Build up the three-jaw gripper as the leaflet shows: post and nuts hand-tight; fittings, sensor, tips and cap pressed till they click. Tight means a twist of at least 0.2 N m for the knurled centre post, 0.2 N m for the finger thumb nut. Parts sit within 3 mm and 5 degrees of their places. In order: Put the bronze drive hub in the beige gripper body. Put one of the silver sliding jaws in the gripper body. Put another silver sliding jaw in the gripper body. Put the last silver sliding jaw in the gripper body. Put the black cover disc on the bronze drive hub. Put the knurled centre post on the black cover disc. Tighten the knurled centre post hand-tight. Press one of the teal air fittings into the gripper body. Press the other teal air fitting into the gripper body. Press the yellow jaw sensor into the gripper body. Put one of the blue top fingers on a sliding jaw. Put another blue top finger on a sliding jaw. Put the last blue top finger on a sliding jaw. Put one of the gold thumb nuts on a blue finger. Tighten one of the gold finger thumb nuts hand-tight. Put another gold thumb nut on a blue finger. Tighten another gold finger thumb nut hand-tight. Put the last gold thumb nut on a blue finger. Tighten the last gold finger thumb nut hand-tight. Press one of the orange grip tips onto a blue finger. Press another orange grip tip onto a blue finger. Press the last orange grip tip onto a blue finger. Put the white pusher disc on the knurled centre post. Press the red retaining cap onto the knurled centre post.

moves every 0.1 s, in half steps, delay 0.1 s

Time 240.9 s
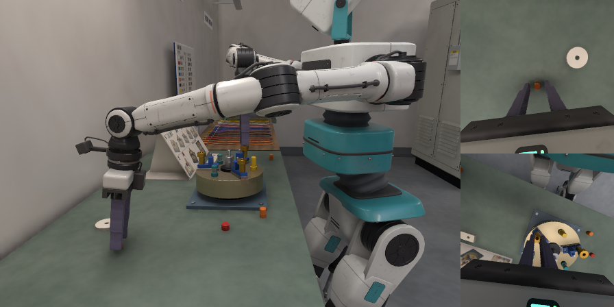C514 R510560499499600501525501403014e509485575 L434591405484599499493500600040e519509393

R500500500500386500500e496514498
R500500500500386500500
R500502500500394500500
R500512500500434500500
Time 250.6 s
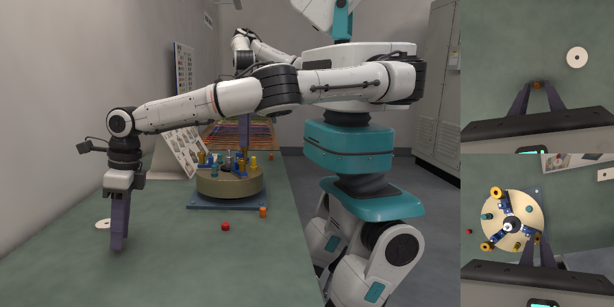C514 R513561499500600498557502582014e514470572 L435591405484599499493500600040e519509393

R498516501500614500500
R498514501500606500500
R498506501500568500500
R501498502
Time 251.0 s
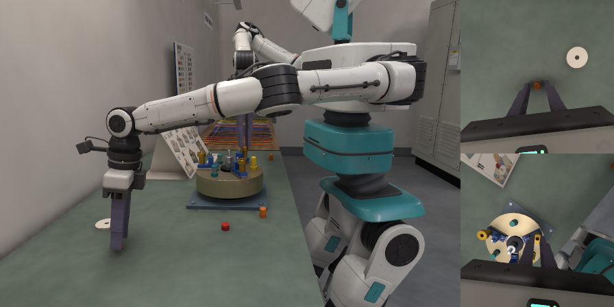C514 R512561499499600499595502530014e516466570 L435591405484599499493500600040e519509393

R501496502
hold
R500498500
hold
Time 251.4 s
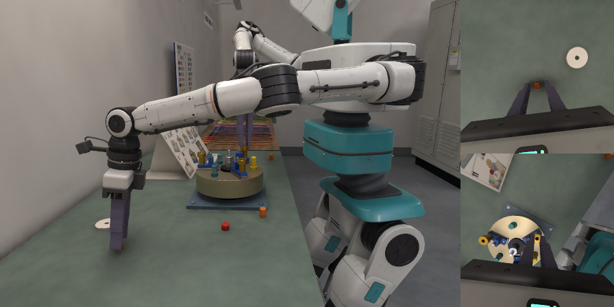C514 R512561499499600499597502525014e517465570 L434591405484599499493500600040e519509393

R500500500500494500500
R500500500500454500500
R500500500500412500500
R497500500500394500500
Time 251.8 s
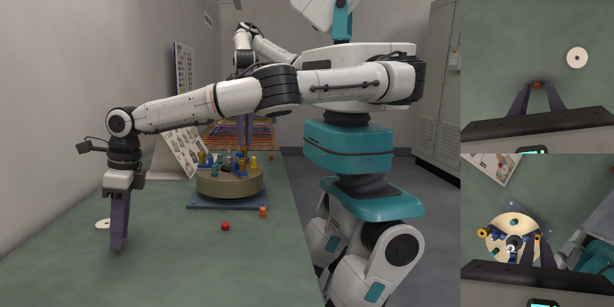C514 R513560499499600499588502548014e516466571 L434591405484599499493500600040e519509393

R500502500500390500500e490522506
R500502500500390500500
R500500500500390500500
R500500500500390500500
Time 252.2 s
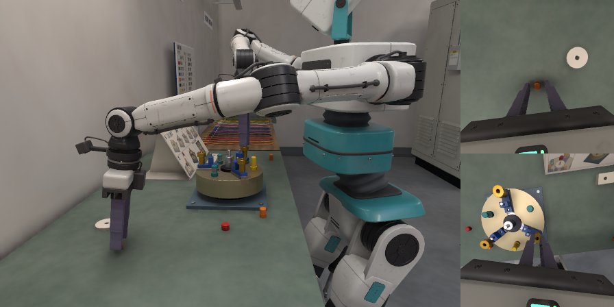C514 R513560500500600498525501597014e514471573 L434591405484599499492500600040e519509393

R499500498500388500500e493518504
R500500500500388500500
R500500500500390500500
R500502500500390500500
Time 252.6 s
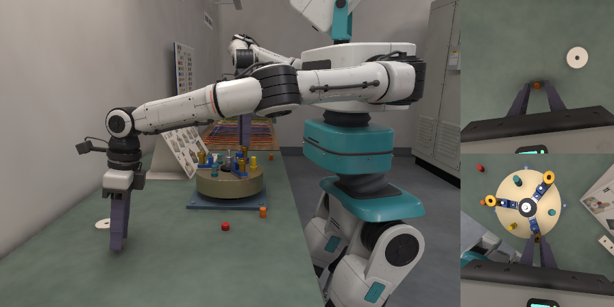C514 R512560501502600499436501577014e511478574 L434591405484599499493500600040e519509393

R500502500500390500500e494516502
R500500500500390500500
R500500500500390500500
R500500500500390500500
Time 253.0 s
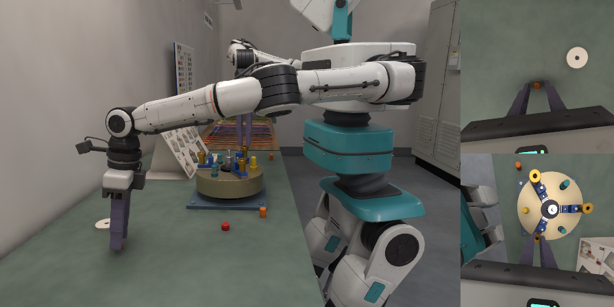C514 R511560501501600501401501515014e510481574 L434591405484599499493500600040e519509393

R500500500500388500500e496514501
R500502500500388500500
R500500500500390500500
R500500500500390500500e497514503
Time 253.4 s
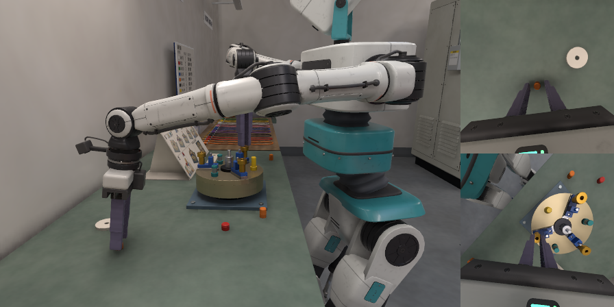C514 R510560501500600501430501429014e509486575 L434591405484599499493500600040e519509393

R500500500500390500500
R500502500502390499500
R500500500502390499500
R500500500500390500500e497510500
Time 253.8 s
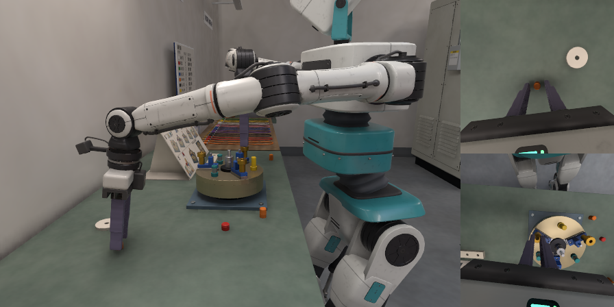C514 R510561500500600502495502400014e508489575 L434591405484599499493500600040e519509393

R500500500498388501500
R500502500500388500500
R500500500501390502500
R500500500501390502500e497508497
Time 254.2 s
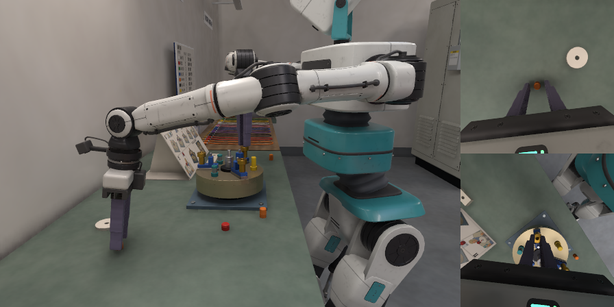C514 R511560499498600500578501437014e507493575 L434591405484599499493500600040e519509393

R500502500500398500500
R500510500500436500500
R500518500500484500500
R500514500500542500500
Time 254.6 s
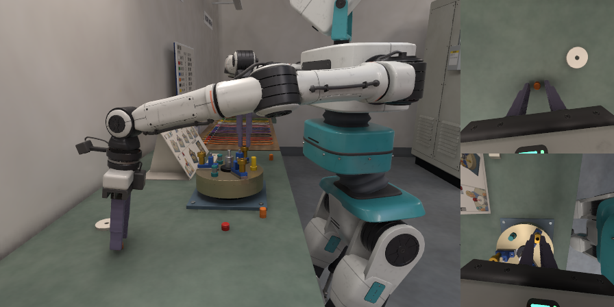C514 R511561499498600499598502481014e507494575 L434591405484599499493500600040e519509393

R500514500500588500500e501492502
R500516500500610500500e502490499
R500516500500614500500e500496497
R500516500499614498500e502496499
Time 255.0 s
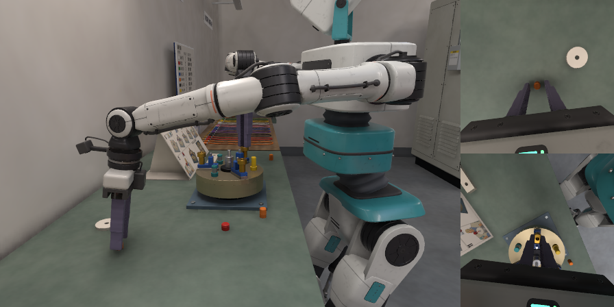C514 R511561499498600501568502427014e507492575 L435591405484599499493500600040e519509393

R500516500499614498500e503492503
R500516500500614500500
R500516500500612500500
R500516500499612498500
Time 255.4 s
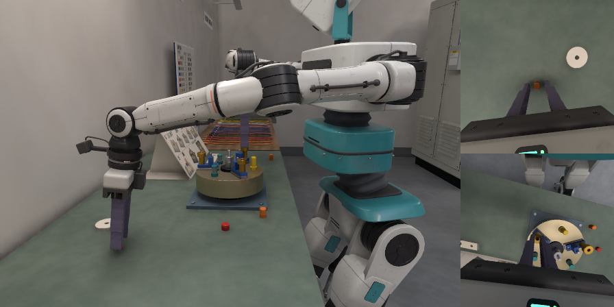C514 R510561500499600502481502402014e508489575 L435591405484599499493500600040e519509393

R500516500499614498500e503490497
R500516500500614500500e503486497
R500516500500614500500e502492499
R500516500500614500500e502492499
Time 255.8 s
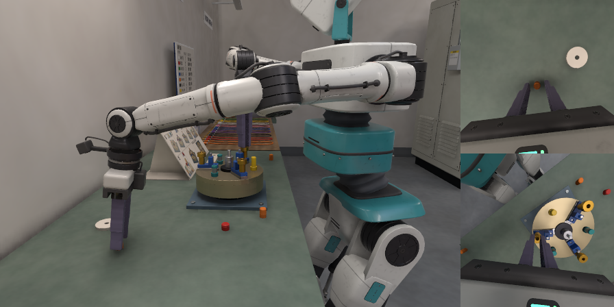C514 R510561501500600502420501440014e509487575 L435591405484599499493500600040e519509393

R500516500500612500500e502490499
R500516500500612500500e502490499
R500516500500614500500e502490499
R500516500500614500500e502490496
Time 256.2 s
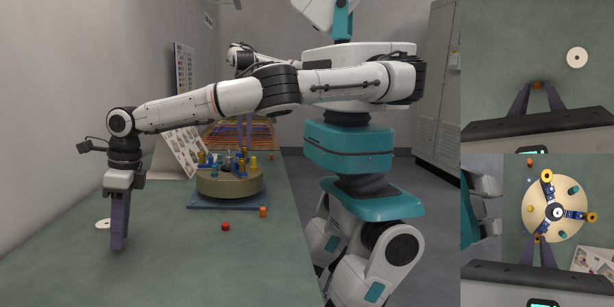C514 R512561501501600500404501529014e510483575 L435591405484599499492500600040e519509393

R500516500500614500500e503488497
R500516500500612500500e502488496
R500516500500612500500e502488493
R500516500500614500500e503486495
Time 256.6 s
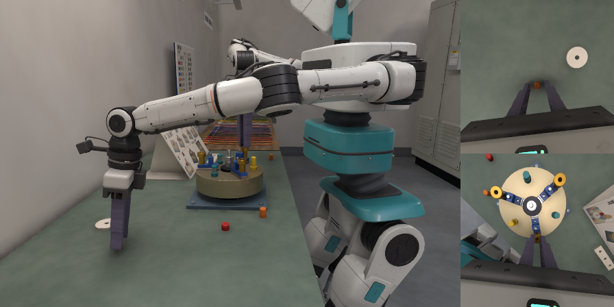C514 R513561501501600499457501590014e511479574 L435591405484599499493500600040e519509393

R498516501500614500500e503486495
R498516501500614500500e503486495
R500516500500614500500e504486492
R498516501500612500500e504486492
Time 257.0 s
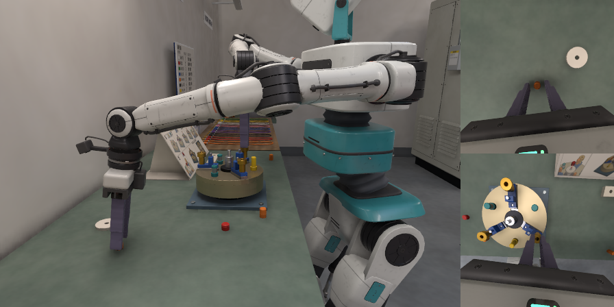C514 R513561500500600498539502592014e512475573 L435591405484599499493500600040e519509393

R498516501500612500500e505484493
R498516501500614500500e505482490
R500514500500606500500e505482490
R500506500500568500500
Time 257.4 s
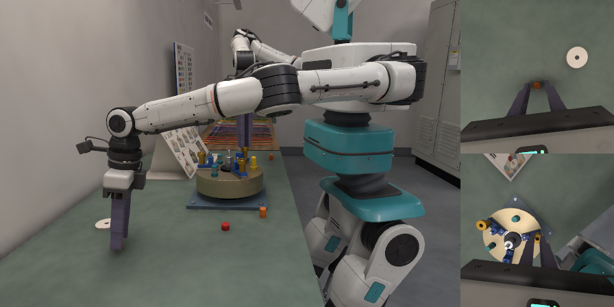C514 R512562499499600499593502536014e514471572 L435591405484599499493500600040e519509393

R501498502
R501496502
R500496500
R500498500
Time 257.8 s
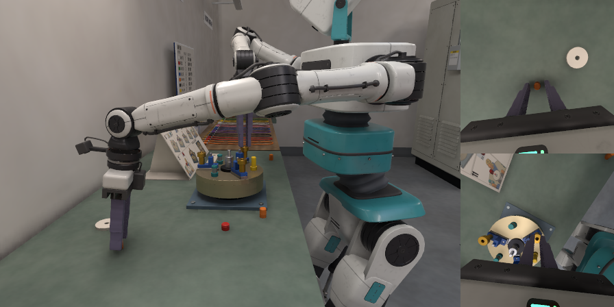C514 R512561499499600499597501525014e514470572 L434591405484599499493500600040e519509393

hold
R500500500500494500500
R500500500500454500500
R499500498500412500500
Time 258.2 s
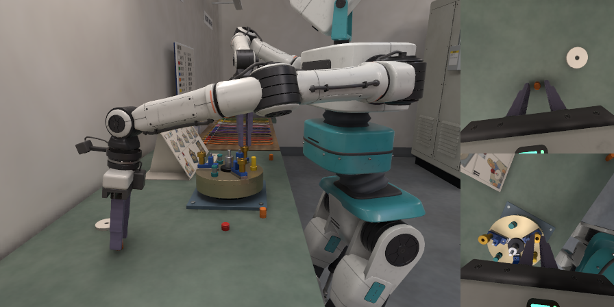C514 R512561499499600499595502531014e515470572 L434591405484599499493500600040e519509393

R499500498500394500500
R498502501500390500500e492520506
R500502500500390500500
R500500500500390500500
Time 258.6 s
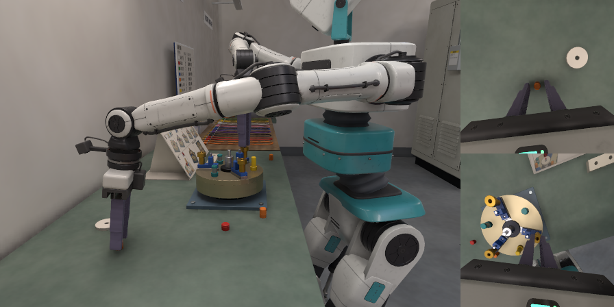C514 R513561500500600498544501590014e513475573 L434591405484599499493500600040e519509393

R500500500500388500500
R500502500500388500500e494518502
R500502500500390500500
R500500500500390500500
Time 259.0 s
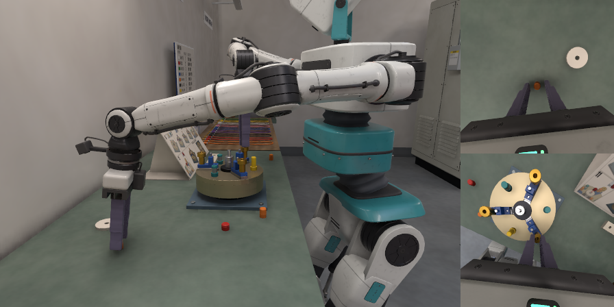C514 R512561501501600499453501588014e511480574 L434591405484599499493500600040e519509393

R500500500500390500500
R500500500500390500500e496514501
R500500500500388500500
R500502500500388500500
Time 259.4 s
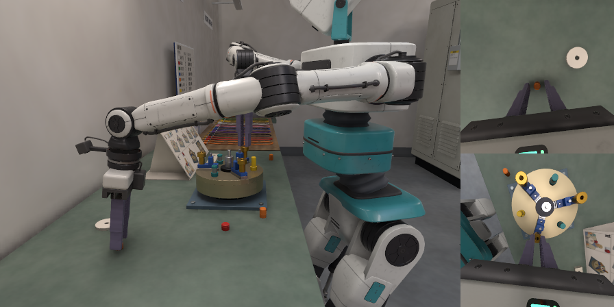C514 R511561501501600500406501535014e510483575 L434591405484599499493500600040e519509393

R500502500500390500500
R500500500500390500500e497512500
R500500500500390500500
R500500500500390500500
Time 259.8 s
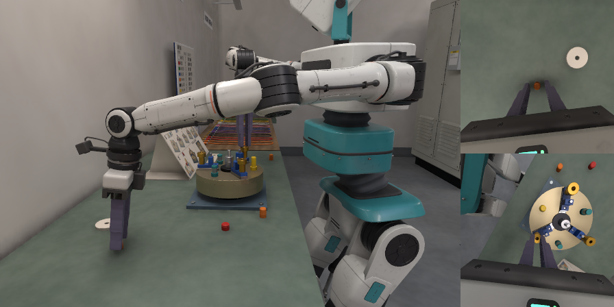C514 R510561501500600501417501445014e509488575 L434591405484599499493500600040e519509393

R500500500500390500500e497512500
R500500500500390500500
R500500500500388500500
R500500500503388500500
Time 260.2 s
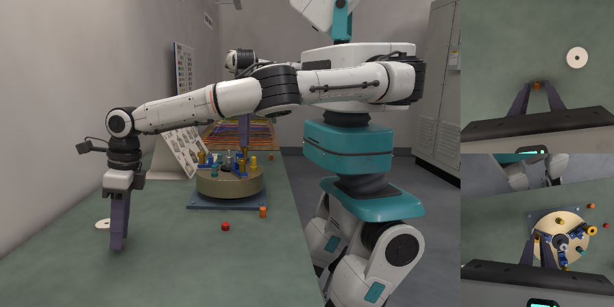C514 R510561500500600501475501403014e508490575 L434591405484599499493500600040e519509393

R500500500501390502500e496510495
R500500500500390500500
R500500500500390500500
R500500500500390500500e497512497
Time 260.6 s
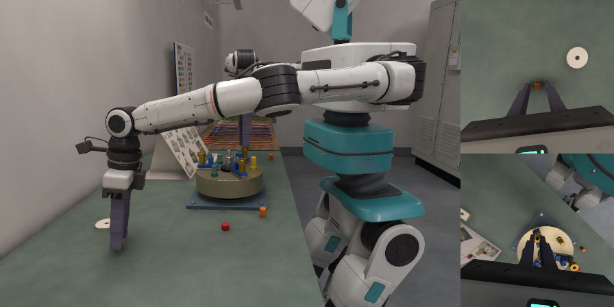C514 R511561499498600501555501416014e507493575 L434591405484599499492500600040e519509393

R500500500500388500500
R500502500500396500500
R501512502500436500500e499510498
R500518500501484502500e499502498
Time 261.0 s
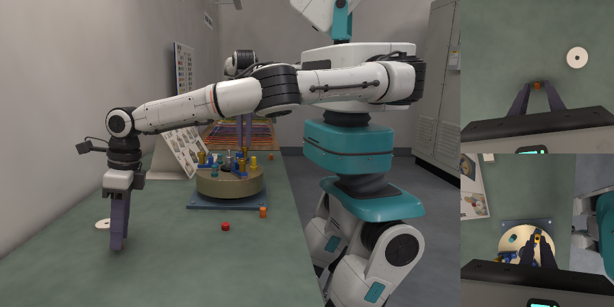C514 R511561499499600499598501478014e507497575 L434591405484599499493500600040e519509393

R500516500501542502500e500498503
R500516500500590500500e500498500
R498516501499610498500e503494503
R500516500500614500500
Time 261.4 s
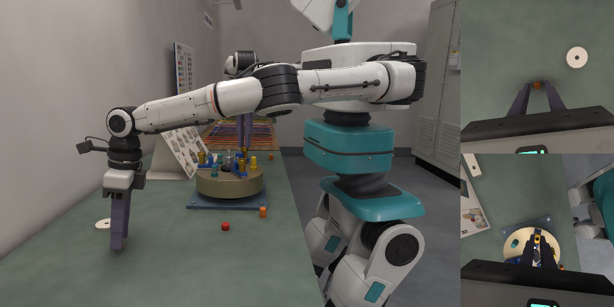C514 R511562499498600500576502435014e507495575 L435591405484599499493500600040e519509393

R500516500500614500500
R500516500499612498500
R500516500499614498500
R500516500500614500500e502490499
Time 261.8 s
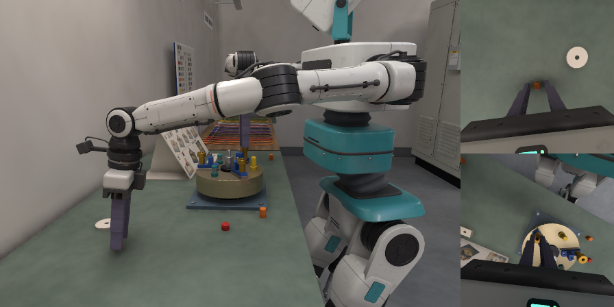C514 R510562500499600501502501400014e507493575 L435591405484599499493500600040e519509393

R500516500500614500500
R500516500500614500500
R500516500499614498500
R500516500499612498500e503492500
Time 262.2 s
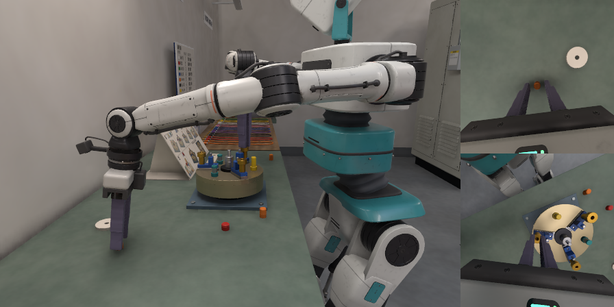C514 R510562501500600502434501425014e508491575 L435591405484599499493500600040e519509393

R500516500500612500500e502490499
R500516500500614500500e502490499
R500516500500614500500e501492502
R500516500500614500500e502492499
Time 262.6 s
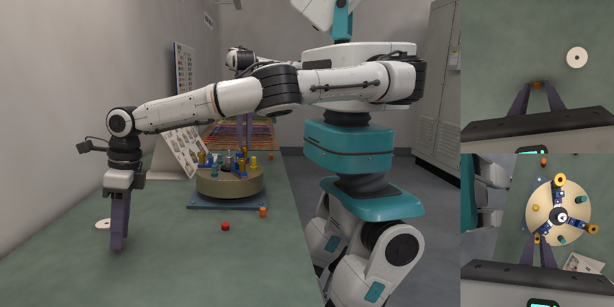C514 R511562501501600501400501498014e508488575 L435591405484599499492500600040e519509393

R500516500500612500500e502492499
R500516500500612500500e502490499
R500516500500614500500e502490496
R500516500500614500500e502490496
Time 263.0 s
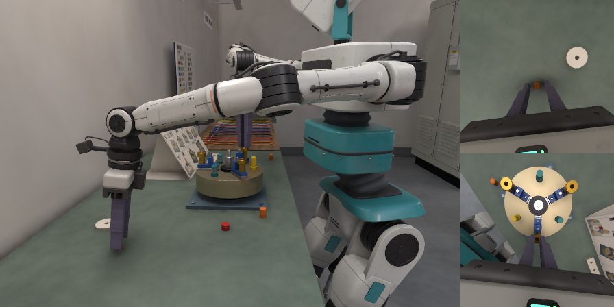C514 R512562501501600499439501579014e509484575 L435591405484599499493500600040e519509393

R500516500500614500500e502490496
R500516500500614500500e502490496
R500516500500612500500e502488496
R500516500500612500500e502488496
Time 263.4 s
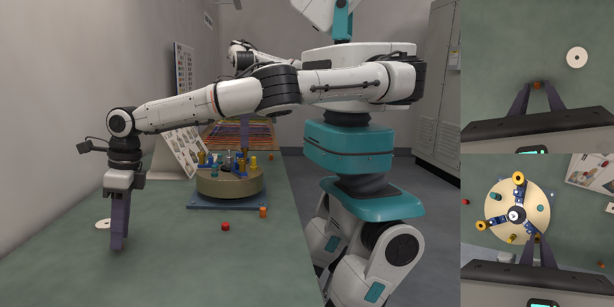C514 R513562500500600498508501600014e510481574 L435591405484599499493500600040e519509393

R500516500500614500500e502490496
R500516500500614500500e503486495
R498516501500614500500e505484496
R498514501500606500500e503486495
